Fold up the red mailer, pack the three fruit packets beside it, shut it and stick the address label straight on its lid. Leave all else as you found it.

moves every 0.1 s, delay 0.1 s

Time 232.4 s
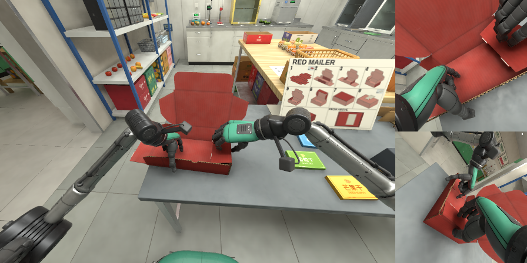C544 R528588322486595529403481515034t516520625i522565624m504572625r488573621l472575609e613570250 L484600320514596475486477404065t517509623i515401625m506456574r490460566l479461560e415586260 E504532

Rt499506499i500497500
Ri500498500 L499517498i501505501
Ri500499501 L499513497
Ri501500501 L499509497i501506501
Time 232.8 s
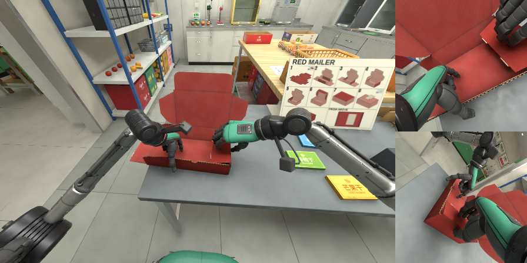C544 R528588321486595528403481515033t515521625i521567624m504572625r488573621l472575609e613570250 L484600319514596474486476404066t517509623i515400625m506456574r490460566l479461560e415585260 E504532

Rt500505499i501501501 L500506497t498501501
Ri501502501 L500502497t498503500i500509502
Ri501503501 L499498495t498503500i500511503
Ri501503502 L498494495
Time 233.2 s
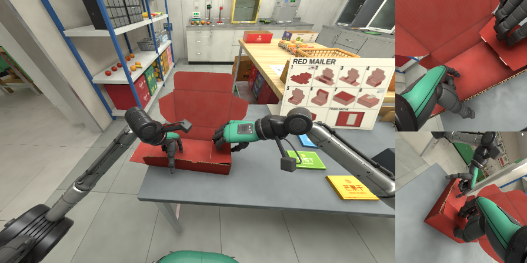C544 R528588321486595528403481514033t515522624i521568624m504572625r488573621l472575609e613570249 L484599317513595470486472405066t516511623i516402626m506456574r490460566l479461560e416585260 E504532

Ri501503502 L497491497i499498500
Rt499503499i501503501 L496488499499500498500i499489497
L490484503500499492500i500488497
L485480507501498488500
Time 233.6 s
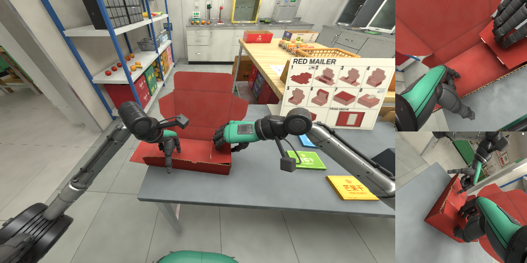C544 R528588321486595528403481515035t515523624i521573626m504572625r488573621l472575609e613570249 L482594315515594469486471405069t515512623i515400625m506456574r490460566l479461560e415584261 E504532

Rt499501500 L483479509502497486500
Ri500499501 L483479510502497486500i500499500
L483479510502498486500
L483483511501498485500
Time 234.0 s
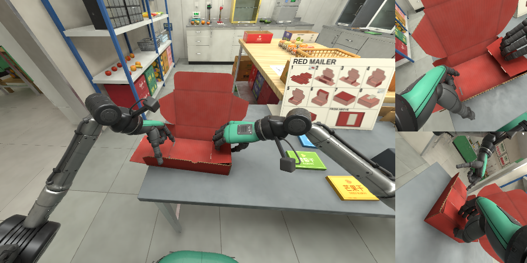C544 R528588321486595528403481515036t515522624i521574625m504572625r488573621l472575609e613570249 L477585318533590472484476404072t515512623i516395624m506456574r490460566l479461560e411585256 E504532

Rt500501500i500497500 L481491512500499484500
Ri501496500 L478498514500500483500
Ri501495499 L477500516500501482500
L477501516500501482500
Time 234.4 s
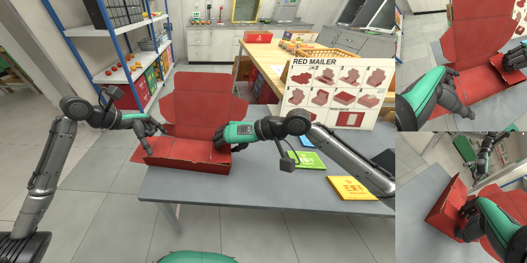C544 R528589321486595528403481515037t514522624i521575626m504572625r488573621l472575609e613570249 L468579324556579474480482404071t515512623i516396624m506456574r490460566l479461560e410587250 E504532

Rt501501500i501494499 L477501515500501482500
L478501515500500482500
L478500515500500482500
Ri500493500 L482500513500500485500
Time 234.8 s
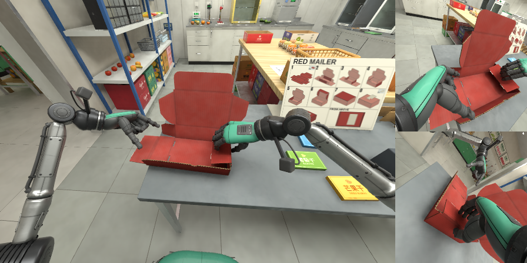C544 R528589321486595528403482515037t515521624i521575625m504572625r488573621l472575609e613570249 L459578330575561474475489404071t515512623i516396624m506456574r490460566l479461560e412589247 E504532

Rt501501501i500492500 L490501508500500492500
hold
hold
Rt501502500i501492499
L501501501
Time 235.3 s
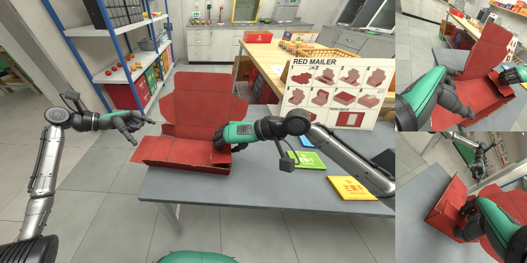C544 R528589321486595528403481515038t515520625i521574626m504572625r488573621l472575609e613570249 L456578332581553474474492404071t515512623i516396624m506456574r490460566l479461560e414590247 E504532

Rt501502499i501491498
L501500500499501500500
hold
Rt500503499i500491499 L500500500
Ri500490499
hold
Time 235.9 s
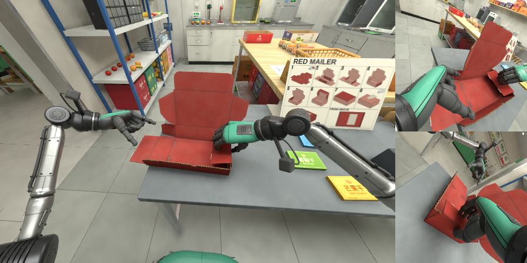C544 R528589321486595528403481515038t515520624i521574625m504572625r488573621l472575609e613570249 L456578332581552473473491404071t515512623i516396624m506456574r490460566l479461560e414590247 E504532

Rt500504500
hold
Ri500489499
hold
Rt501504499 Lt499507497i507492497
Rt501505499 Lt498516493i507493498
Ri501489498 Lt499516493i507493498
Ri501488498 Lt499511495i503493497
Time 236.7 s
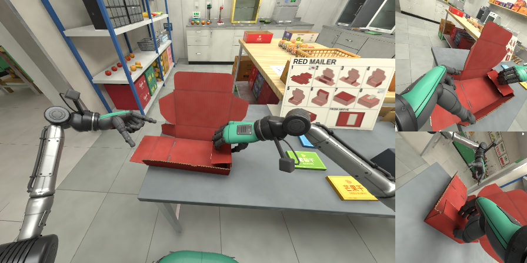C544 R528589321486595528403481515038t515520624i521574626m504572625r488573621l472575609e613570249 L456578332581553473473491404083t514522619i522391623m506456574r490460566l479461560e414590247 E504532

Li502493497
Li501493496
Li500494496
Li500494496
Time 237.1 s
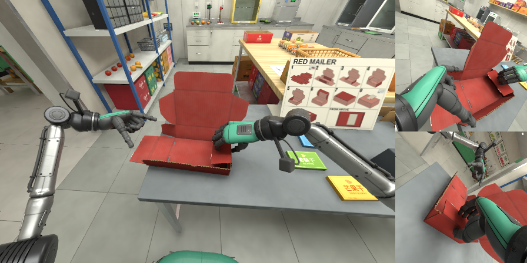C544 R528589321486595528403481515038t515520624i521573626m504572625r488573621l472575609e613570249 L456578332581553473473491404088t514524618i524384619m506456574r490460566l479461560e414590247 E504532

Rt500506500 Li501490494
Li501488492
Ri500487497 Li501490492
Rt500506499 Li501492493
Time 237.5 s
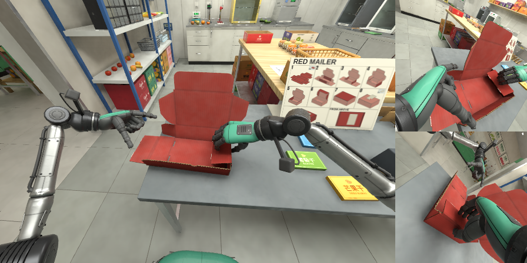C544 R528589321486595528403481515037t515520625i521573626m504572625r488573621l472575609e613570249 L456578332581553473473491404095t514525618i525374613m506456574r490460566l479461560e414590247 E504532

Li501491492
Li501489490
Lt500505497i501491491
Rt500507499i500486498
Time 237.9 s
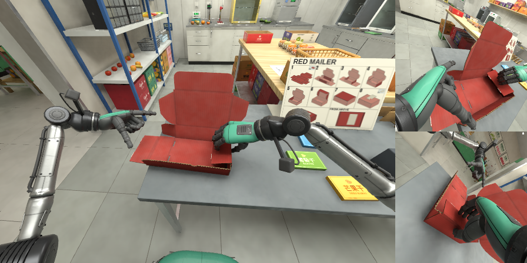C544 R528589321486595528403481515038t515520625i521573625m504572625r488573621l472575609e613570249 L456578332581553473473491404096t514526617i526359601m506456574r490460566l479461560e414590247 E504532

Li501497496
Li501497496
Rt501507498
Li500497496
hold
Rt501508499i500485497
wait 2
R504510500500500502500 L500499492503500503500t501478509i491524521
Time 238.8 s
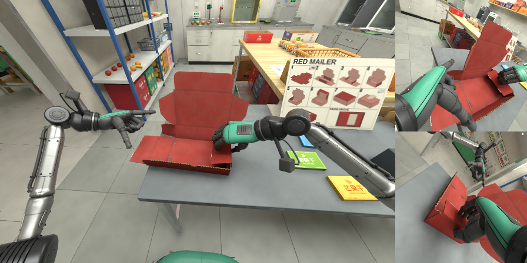C544 R528589321486595528403481515037t515520624i521573626m504572625r488573621l472575609e613570249 L456578332581553473473491404096t514530615i527355596m506456574r490460566l479461560e414590247 E504532

R506510500500500507500 L499498484506500505500t501472510i488550530
R506510499501500509500 L499497479508501505500t501481508i491538524
R506509499501499510500 L502497480508502505500t501479505i497534512m500500497r500499498l500500498
R506509499502499513500i500483496 L518497484507504507500t500497500i499502500m500500501r500499500l501500500
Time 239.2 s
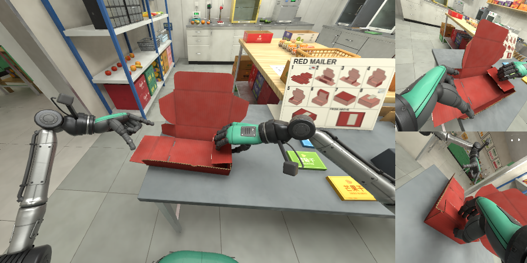C544 R529589321476593529405471515036t514522624i521574626m504572625r488573621l472575609e615571244 L455577326577559477473497404065t515507624i516397625m506456574r490460566l479461560e413591241 E504532

R506508499502499515500 L535497488506506509500i499501499m500500501l500500501
R507508500502500516500t502505500 L544497490505507510500t500504498i500498498r500500501l500500501
R506507500502500517500t502504500 L545498490506507510500t500494501i500508501m500500499e505500511
R505506500502500514500t502502500i499485496 L543499491506506509500t501475500i501525501m500500497r500500497l500500498e508502510
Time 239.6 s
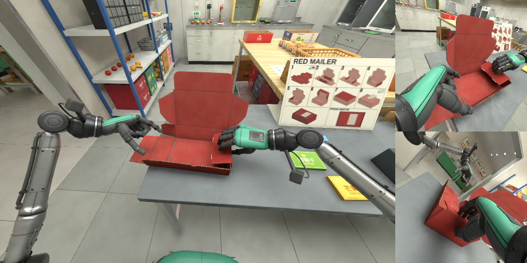C544 R530590320457584532414451512032t514525624i522572626m504572625r488573621l472575609e615575235 L467576320568570477466502406057t515502624i515403625m506456575r490459566l479461560e413592240 E504532

R504506500502500511500t502501500 L540501491506504507500t500500499i500500499m500500499r500501500l501500500
R503506501501500510500 L539503492506504505500t500507499i500492499m500500501r500500501
R503506500501500510500t503500501i499488497 L539504492506504505500l500500501
R503506500501500510500t503499501 L539503493506504505500
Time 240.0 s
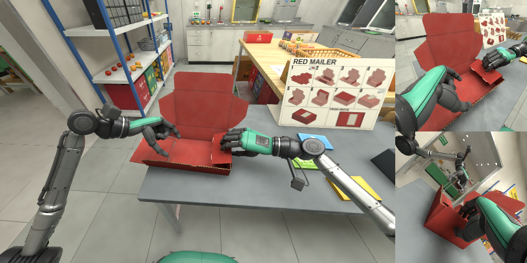C544 R531591320442574534424436511031t514525624i521570625m504572625r488573621l472575609e612580230 L484577316558579479458506409047t515495625i515410626m506457573r490460565l479461559e416592244 E504532

R503506500501501510500t503499501i499489497 L538504494507504505500
R502505501501501507500t503499500i500490497 L536506494507503504500
L533509493507502502500
Ri500491498 L532511493507501501500
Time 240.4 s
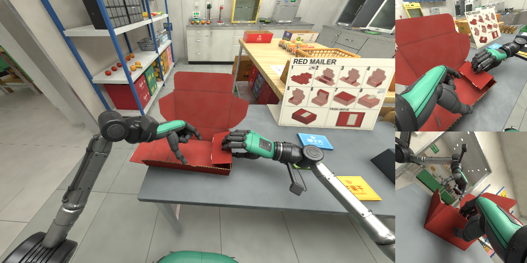C544 R531591320434566535433427510033t515523625i521570625m504572625r488573621l472575609e608585226 L498579314551585483453511412055t515501625i515405626m506456574r490460566l479461560e421593249 E504532

Rt502499500 L530512493507501500500
Ri499491498 L519516494506501499500
Ri499491498 L506519496505500499500
R501503500i499492498 L499514498502500499500
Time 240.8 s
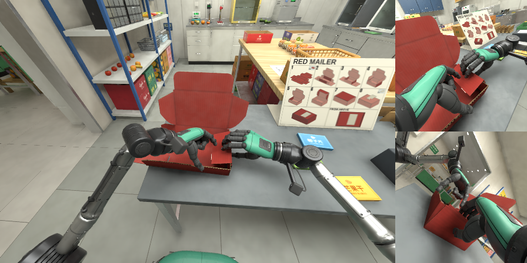C544 R531591320433565535433426510035t516521624i521570625m504572625r488573621l472575609e607585226 L512585311549587492451520415055t515501625i515405626m506456574r490460566l479461560e425596246 E504532

L499505499
Ri500493499
hold
Rt501501501i500493499
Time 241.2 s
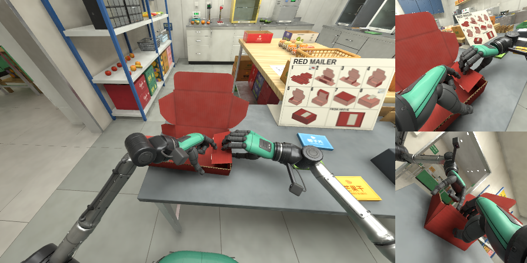C544 R531591320433565535433426510036t516521624i521571625m504572625r488573621l472575609e608585226 L512588310550586493451522416055t515501625i515405626m506456574r490460566l479461560e424596243 E504532

Ri500493499
hold
Ri500494499 L499499500
hold
Rt500500499
hold
Ri500494499
R501504501t500501500 L501500502
